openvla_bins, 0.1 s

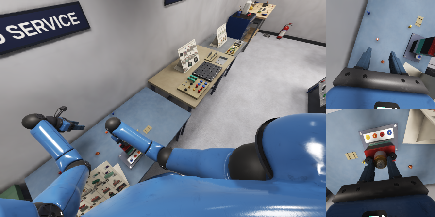R -256 216 736, 0 60 80, -63 62 -47, 37. L -559 114 723, 20 24 95, 88 39 -28, 51. Base. Camera 1745, 0 -60 -80

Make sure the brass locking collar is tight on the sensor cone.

128 128 128 128 139 141 93 128 128 128 128 128 128 139 128 128 128
